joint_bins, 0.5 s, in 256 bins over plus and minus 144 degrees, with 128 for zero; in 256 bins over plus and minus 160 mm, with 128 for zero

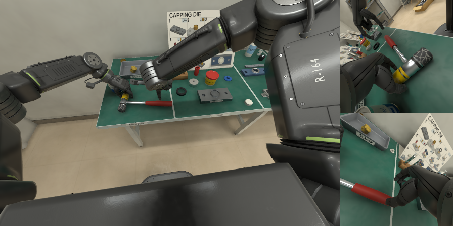R joints 118 11 -124 110 72 -73 122, 498 -20 81, 0 0 -100, 93 -35 0, 51, tips 12 7 105, 19 71 105, 6 71 105, -9 34 55, -18 33 50. L joints 90 39 -106 71 133 -66 -83, 553 167 20, 0 2 -100, 20 98 2, 30, tips 13 -10 104, 13 -69 105, 5 -36 62, -8 -33 56, -18 -33 50. Torso joints 571. Base. Camera 124 -8 478, 54 -7 -84, -13 -99 0

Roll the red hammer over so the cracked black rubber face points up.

127 128 127 128 127 128 129 164 128 128 128 128 128 128 128 128 128 128 128 128 128 128 128 131 136 128 143 123 138 130 97 128 128 128 128 128 128 128 128 128 128 128 128 128 128 128 134 128 128 128
